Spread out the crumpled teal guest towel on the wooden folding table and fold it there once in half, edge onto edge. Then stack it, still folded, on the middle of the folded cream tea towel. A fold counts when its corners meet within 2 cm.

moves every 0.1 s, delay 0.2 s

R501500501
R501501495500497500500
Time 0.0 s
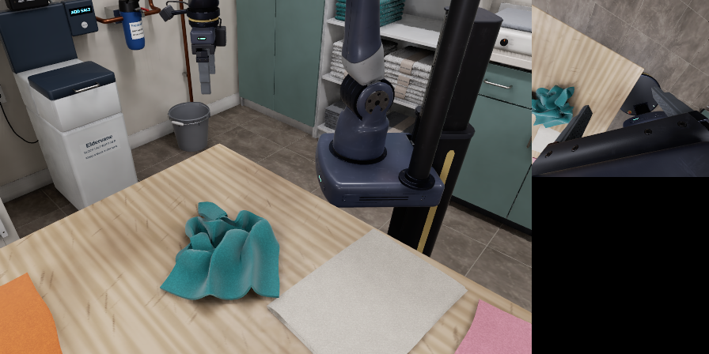C535 R465594471500600500497500600110e546522494

R502503485500493500494
R502505475500488500500
R503507468500485500495
R503508464500483500500
R504508463499482500496
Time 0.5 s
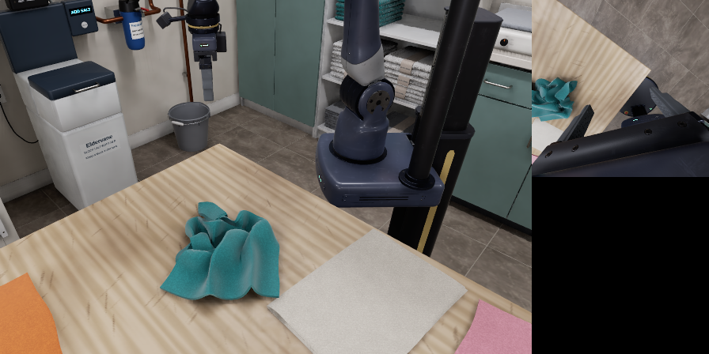C535 R466596463500600500484500599100e545522492

R504509463499482500500
R504508464500483500496
R503508463500483500500
R503508463499482500496
R504508464499482500500
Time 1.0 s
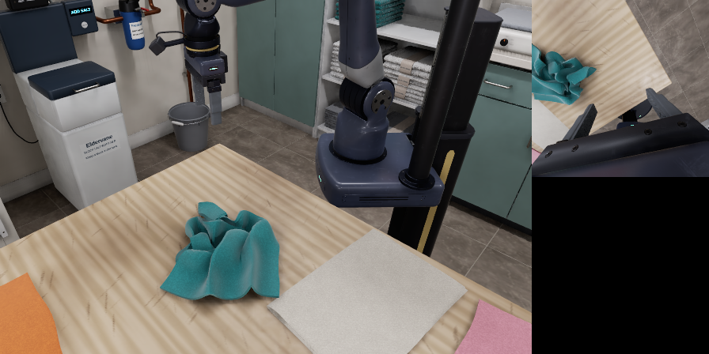C535 R468601442501600501452500588091e540524485

R504508463499482500496
R504508464500483500500
R503508463500483501496
R503508463499483501500
R504508464499483500496
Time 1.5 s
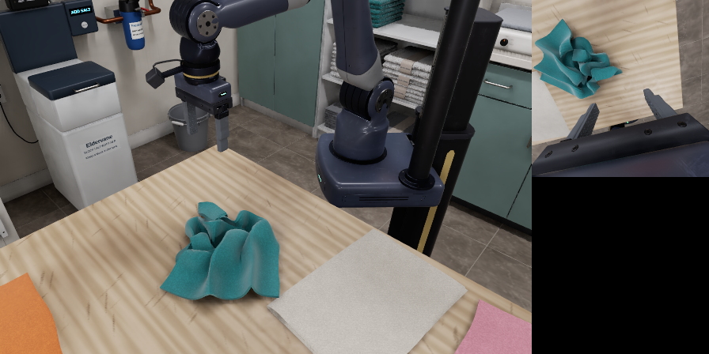C535 R470606422500600501426500567079e534528475

R504508464500482500500
R503509465500482500496
R504511465499483500500
R504513464499483500496
R504517462500484500500
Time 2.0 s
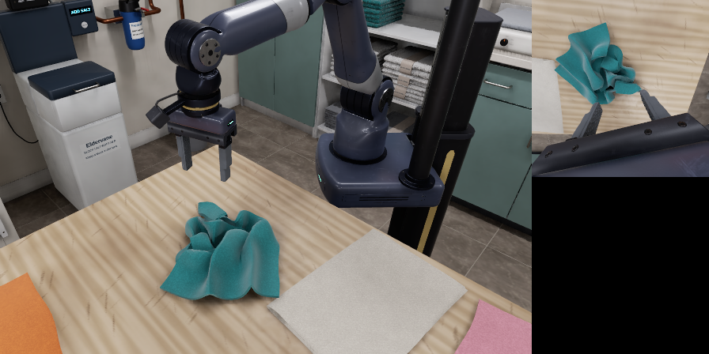C535 R471611401500600501408500538071e529535463

R504522459500486500497
R505526458499488500500
R505528458499488500500
R504526463499489500500
R503522471499491500500
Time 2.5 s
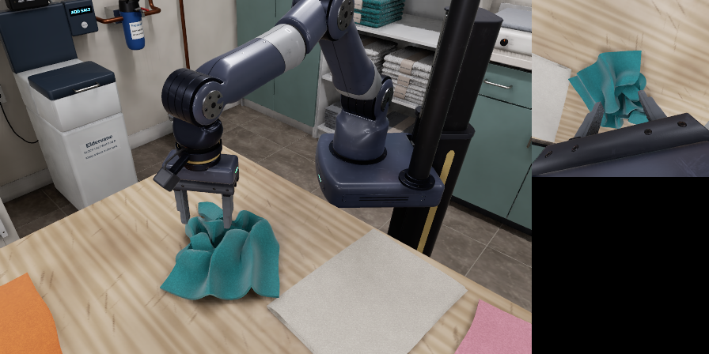C535 R474623379500600501401500512064e525547447

R502513482499495501500
R502505493500498501497
hold
hold
hold
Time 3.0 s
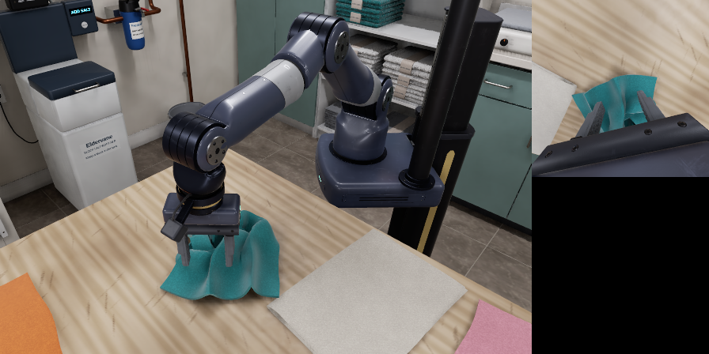C535 R475631367500600501400500500061e522559437

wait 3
R500498502
hold
hold
R501500501
R501505502
R501511503
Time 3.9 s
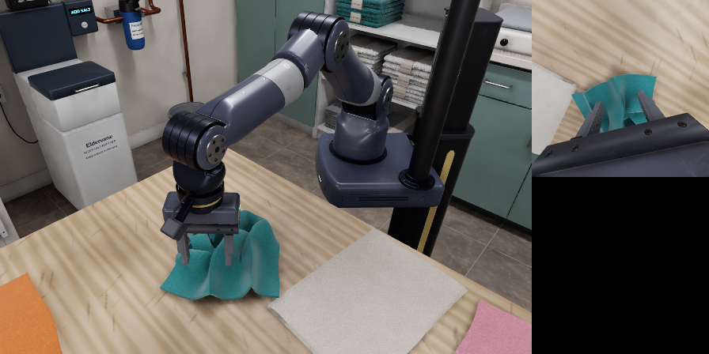C535 R475631368500600501400500500061e522559437

R501518503
R500522503
R500523504
R501523504
R501519503
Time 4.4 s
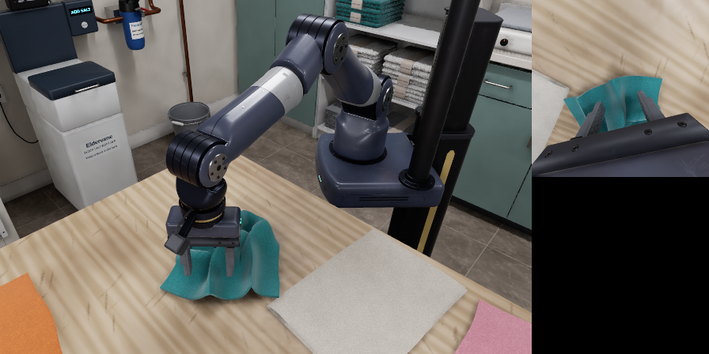C535 R475640369500600501400500500061e522560437

R501514502
R501507502
hold
hold
R500501501
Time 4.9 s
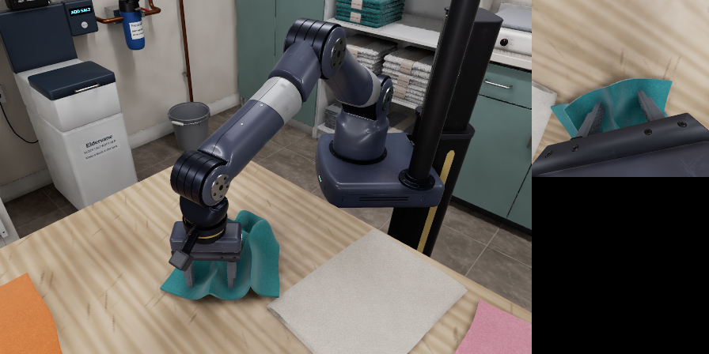C535 R475648370500600500400500500061e521561436

R500502501
R500503501
R500504501
hold
R500505501
hold
hold
R500500501
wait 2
R500500501
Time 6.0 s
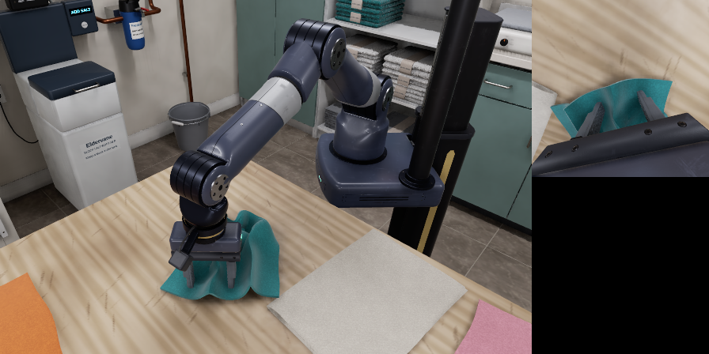C535 R475648370500600501400500500061e521562436

hold
R500499501
hold
hold
hold
R501500501500500500536
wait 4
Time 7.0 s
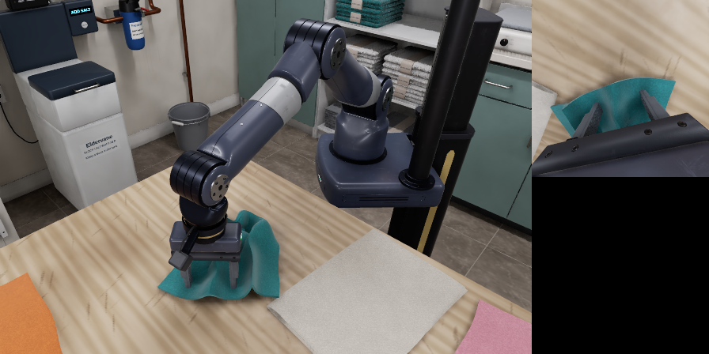C535 R475648370500600501400500500074e521561436

hold
hold
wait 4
R500504501
R501508502499499500500
R501508510499495500500
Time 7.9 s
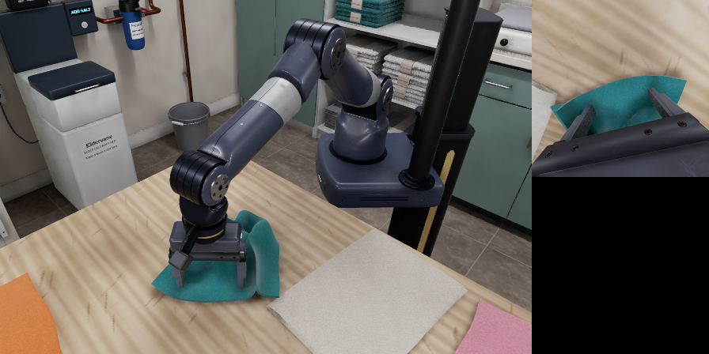C535 R475648370500600501400500500097e521562436

R501508519500491500500
R502508529501486500500
R502508536502482500500
R502508538502482500500
R502508538501481500500
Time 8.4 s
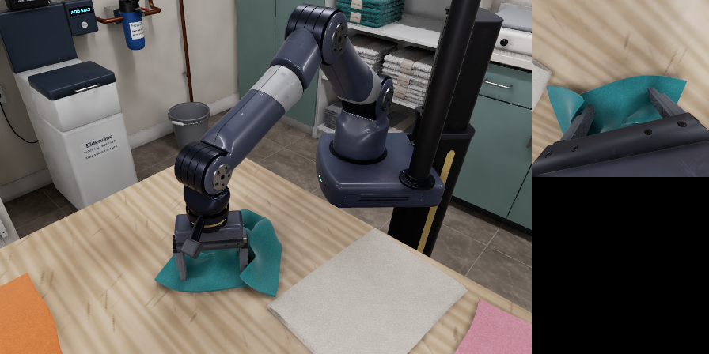C535 R476648377500600499401500484097e521556440

R502508539501481500500
R502508539501481501500
R501509538502481501500
R500509537502481500500
R497509537501481500500
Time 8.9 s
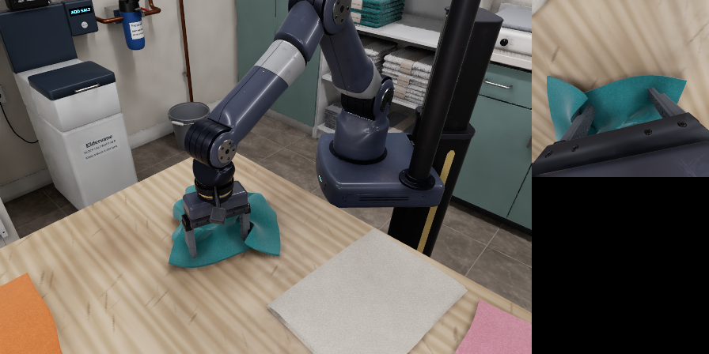C535 R476648396500600498412499452097e523545450

R494509537501482501500
R490509537501488501500
R486509538501495500500
R482509537501498500500
R479509535
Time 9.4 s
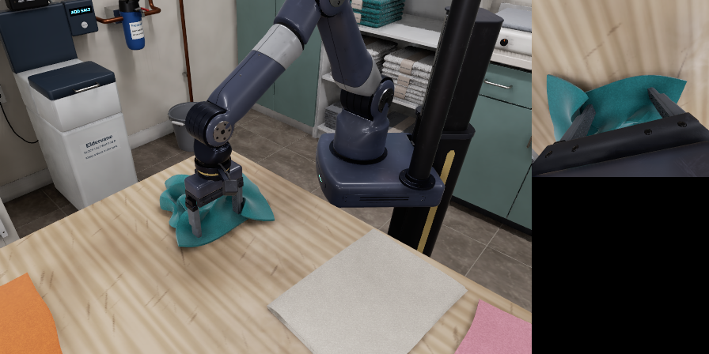C535 R473648413501600499429500430097e523540460

R476509535501499501500
R475509534501499501500
R474509534
R474509533501499501500
R475509533
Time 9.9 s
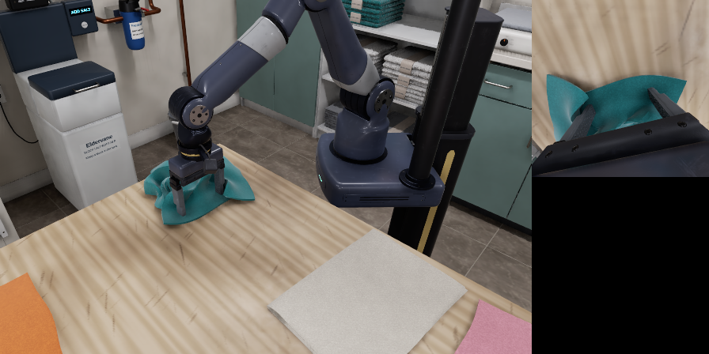C535 R461648429501600499430500429097e518539467

R475509534501499500500
R474509533
R475509532501499501500
R479509528
R484509522
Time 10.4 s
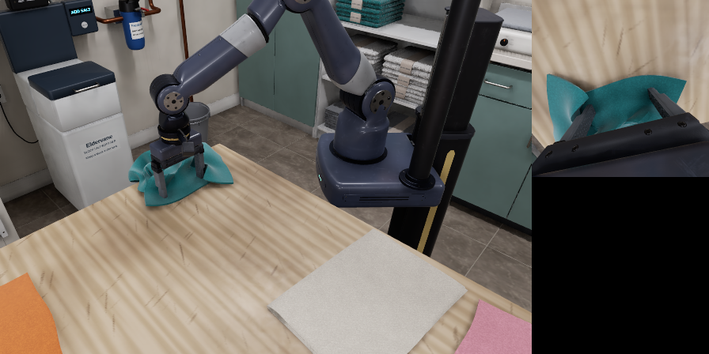C535 R448648445501600499431500427097e511541474

R491509514
R497509507
hold
R499509504
R500509504500500500500
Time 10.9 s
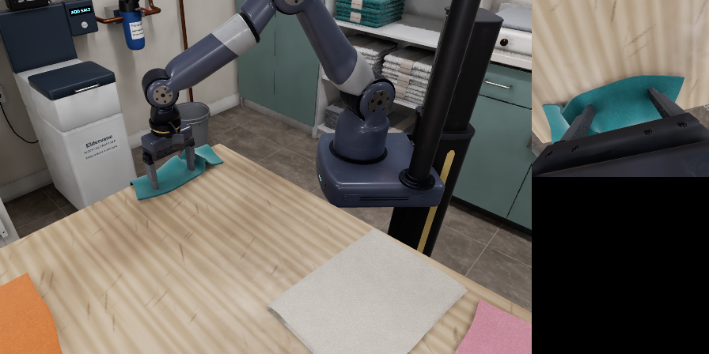C535 R442648452500600500432500427097e508542477

hold
R500509503
hold
hold
hold
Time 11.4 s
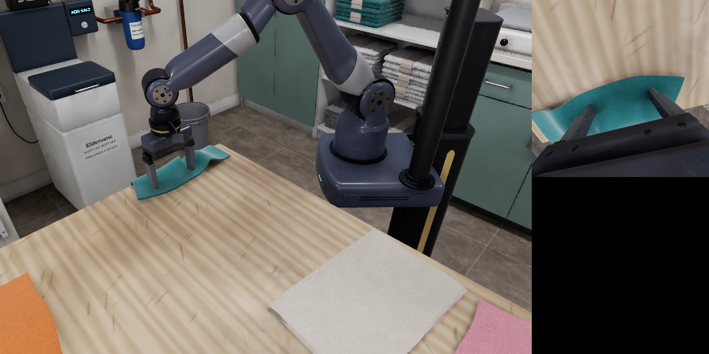C535 R442648452500600499432500427097e508543478

hold
hold
hold
hold
hold
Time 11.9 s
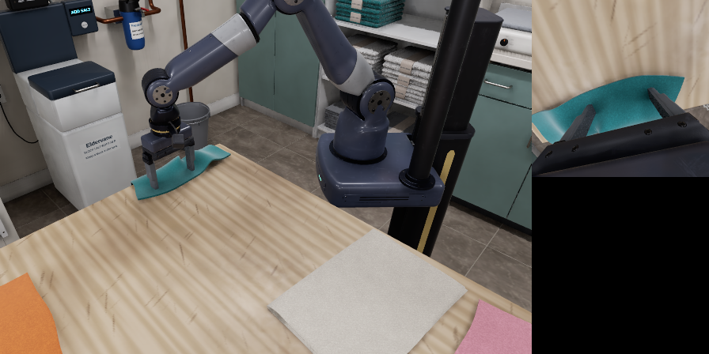C535 R442648452500600500432500427097e508543478

hold
hold
hold
hold
hold
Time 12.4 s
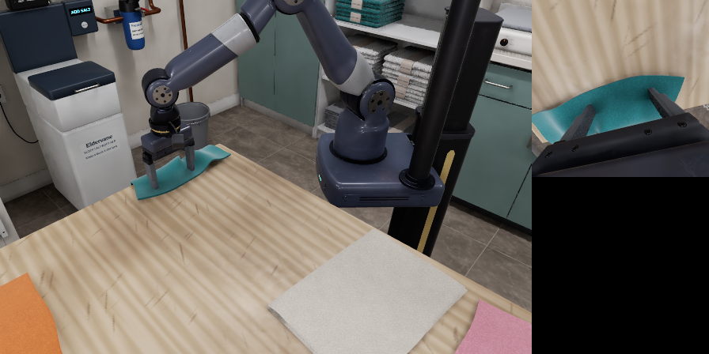C535 R442648452500600500432500427097e508543477

hold
hold
hold
R507509497
R514509490
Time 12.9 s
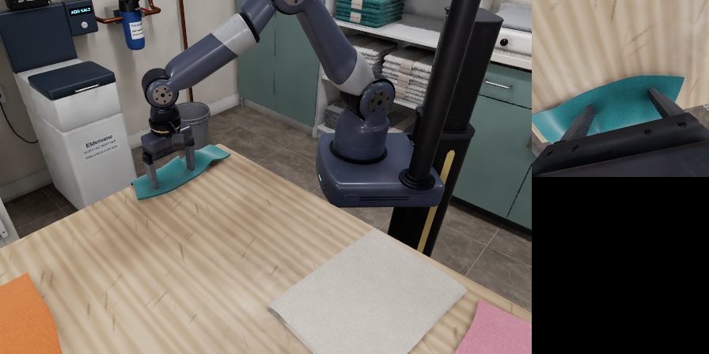C535 R442648452500600500432500427097e508543477

R523509481
R528509476
R530509473
R530509474
R530509474
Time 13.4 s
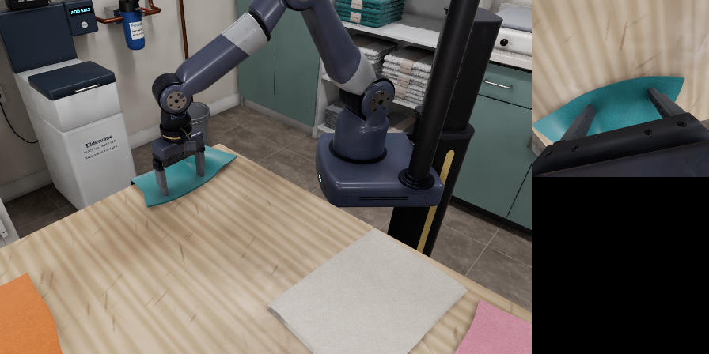C535 R451648444499600500432500427097e512540475

R530509474
R530509474
R530509474
R530509474
R530509474
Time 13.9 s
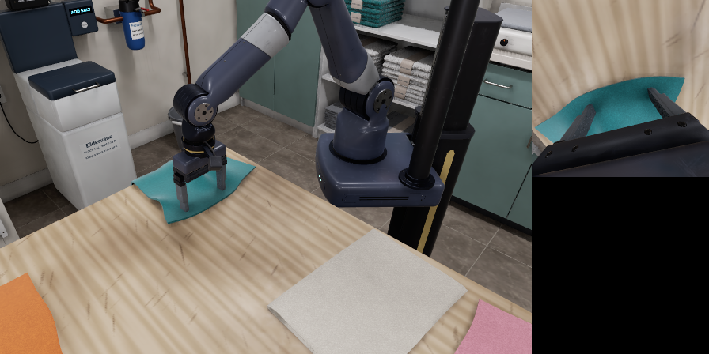C535 R465648431499600501432500427097e520537469

R530508474
R530508474
R530508474
R530508474
R529508475
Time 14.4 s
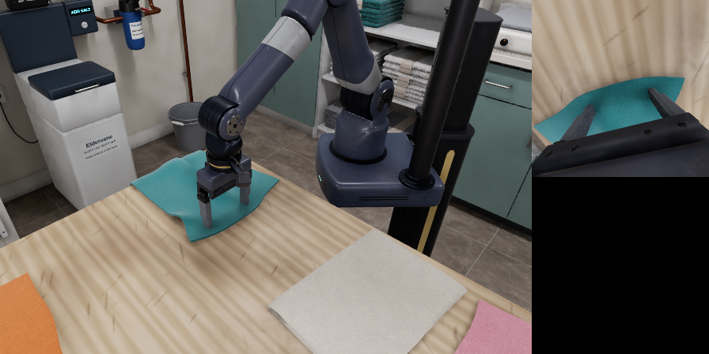C535 R479648417499600501432500427097e526536463

R529508475
R529508474
R529508474
R529508475
R529508475
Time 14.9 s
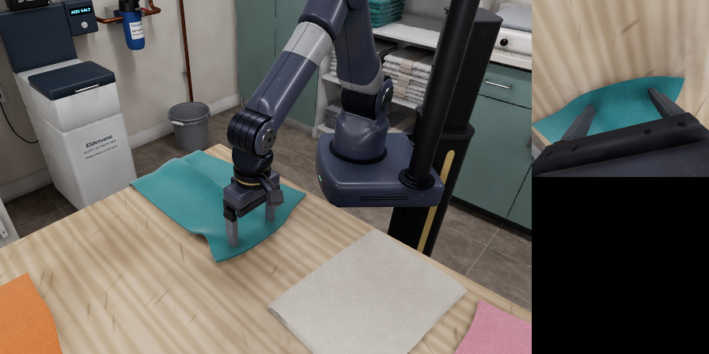C535 R494648403499600501432500427097e533536457

R529508475
R528508475499500499500
R525507478
R520507483
R512508491
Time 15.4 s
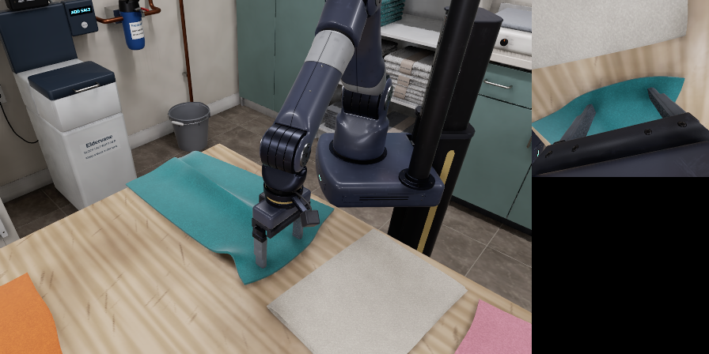C535 R508648390499600501432500427097e539538451

hold
hold
R503493500
R502479501
R497468507499503500500
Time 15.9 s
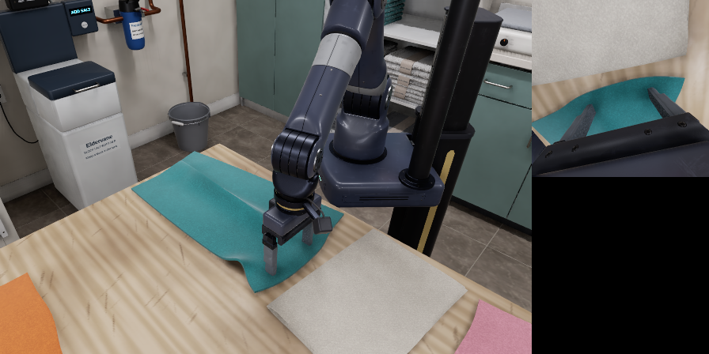C535 R511648387500600501432500427097e540539448

R491465516499507500500
R486478524500513500500
R482492529500517500497
R480498533500518500500
R479500534500518500500
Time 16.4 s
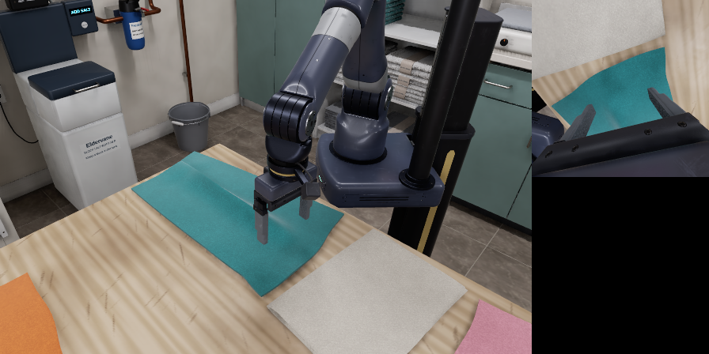C535 R507635395500600500422500438096e542533457

R479501535500519500500
R479501535500519500500
R479500535500518500500
R479500535501518500497
R480500535501518500497
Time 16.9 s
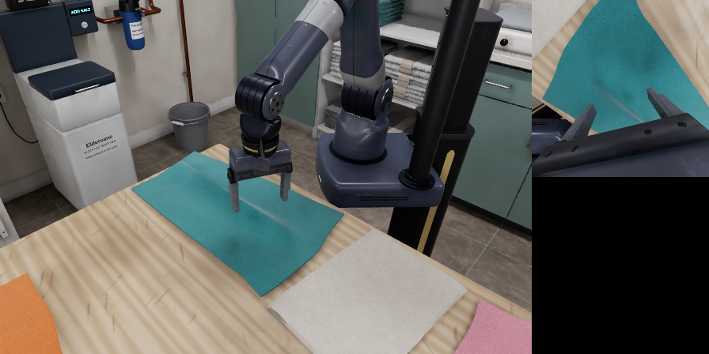C535 R495635413500600499405500469094e540529467

R480501534500518500500
R479500535500519500500
R478500535500519501500
R479500535501518501500
R480501535501518500500
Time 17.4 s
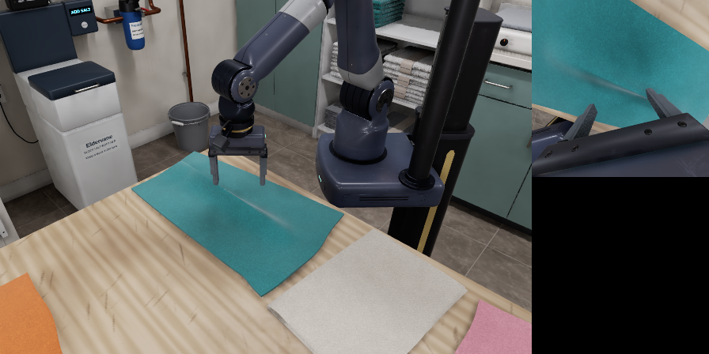C535 R483635432501600499400501504091e537527475

R480501535500518500500
R479500535500519500497
R479500535500519500500
R480501533501518500500
R483500529501515501500
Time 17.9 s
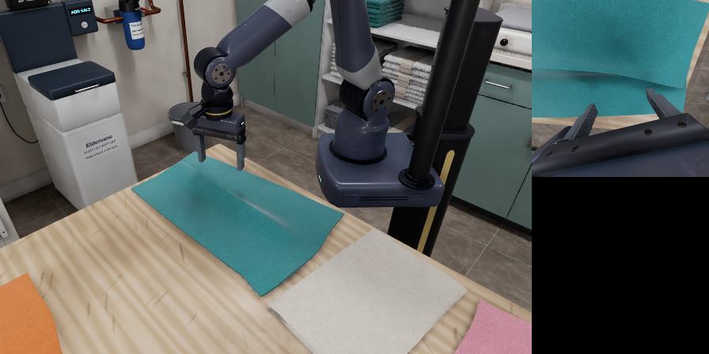C535 R471635450501600499408501539088e533527482

R488499522500511501500
R493499513500507500500
R498500504
hold
hold
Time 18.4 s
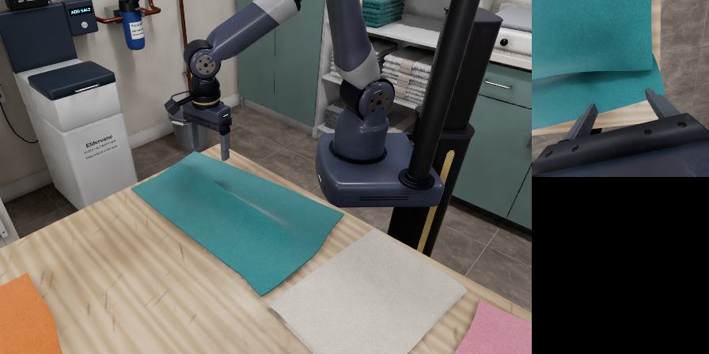C535 R464636462501600500418501558088e529528486

hold
hold
R501500500
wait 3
R500506501
R499514502500500501500
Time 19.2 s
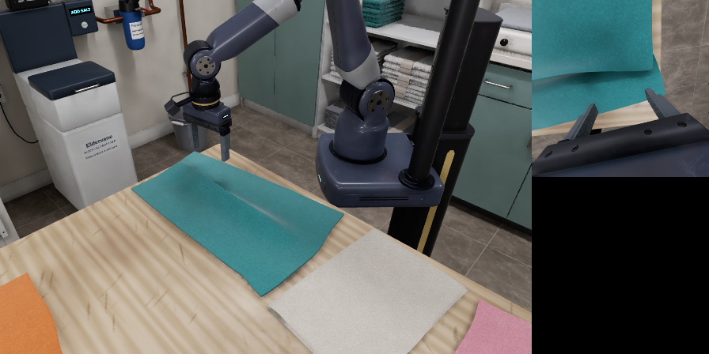C535 R464636462501600500418501557088e529528486

R499521502
R499523502
R499521503
R499516502
R500508501
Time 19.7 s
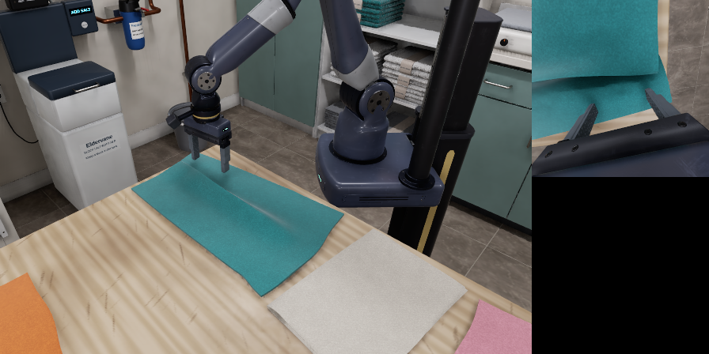C535 R464646462500600500418500557088e524530484

hold
hold
R506503504500502501500
R511503508500504501500
R518503512500506500500
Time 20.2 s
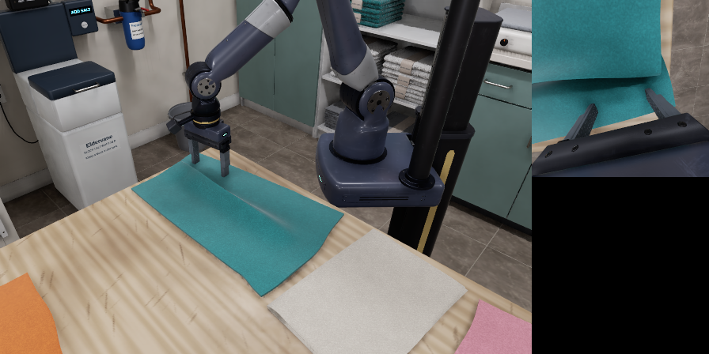C535 R464648463500600500418500558088e522531484

R521503514500506500500
R523503515501507499500
R522503515501507499500
R519503513501506500500
R516503511501504500500
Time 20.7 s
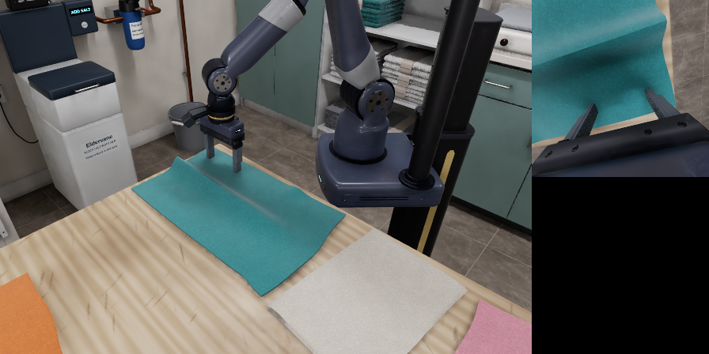C535 R473648468499600499426500567088e528528487

hold
R505503503
hold
hold
R502491502
R503480500
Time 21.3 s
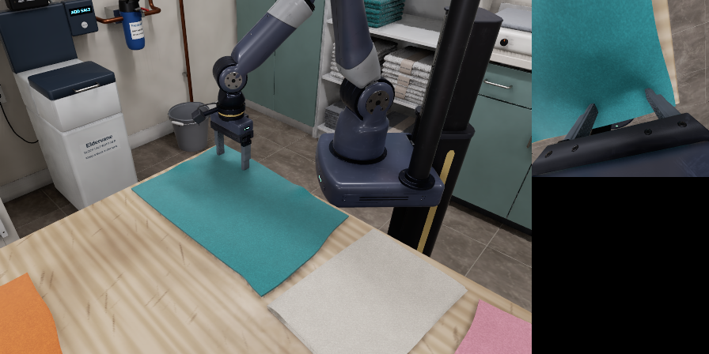C535 R477648472499600499429500571088e532526489

R503473488500500500500
R504475474
R505485463500499500500
R505496457
R505501454500499500500
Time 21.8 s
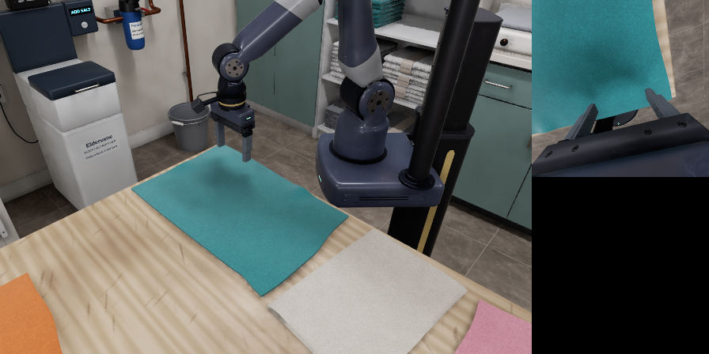C535 R479638466499600500429500571088e539524489

R506501454
R506501454499499500500
R506501455
R505501462499499500500
R504500472
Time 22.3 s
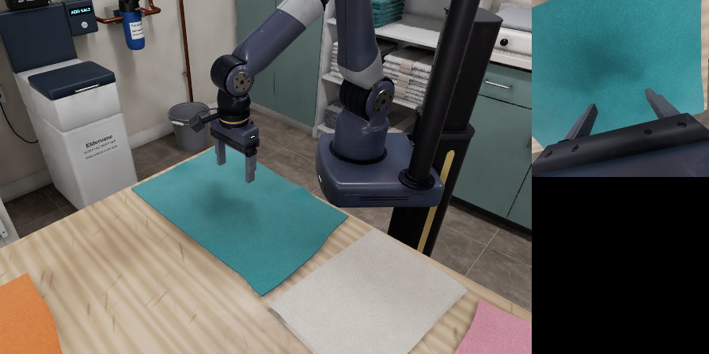C535 R482637441499600500428499569088e537526479

R502500485
hold
hold
hold
hold
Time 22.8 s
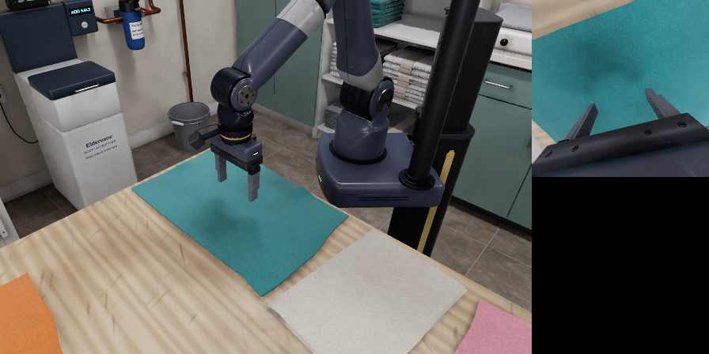C535 R483638428499600500427500569088e535528473

hold
R500499502
hold
R500499501
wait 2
R500505501
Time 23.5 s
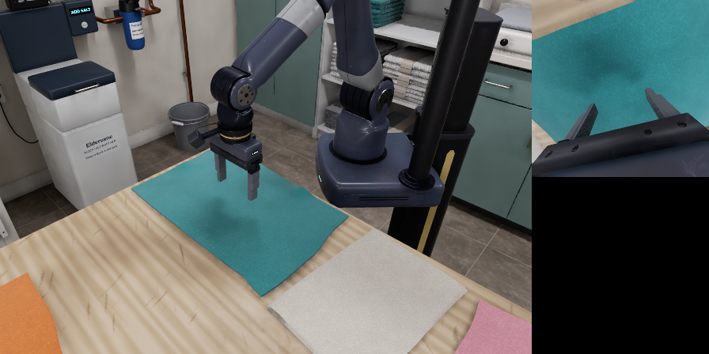C535 R483638428499600500427500569088e535528473

R501511501
R501516500
R501519500
R500518500
R500513500
R501506501
